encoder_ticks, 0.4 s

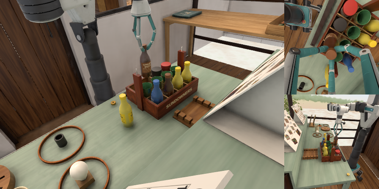R joints 80 39 -84 131 84 -95 111, 432 -72 263, 0 0 -100, 94 -34 0, 17, tips 0 -15 198, 12 7 199, -13 8 199. Torso joints 510. Base. Camera 819 -732 566, -44 67 -60, 87 48 -9
2960,2497,1094,3537,3003,964,3307,17,0,-15,198,12,7,199,-13,8,199,510,0,0,2048

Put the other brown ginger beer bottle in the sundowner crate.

2966,2501,1069,3537,2991,985,3307,37,0,15,186,-25,-18,176,24,-17,177,500,0,0,2048
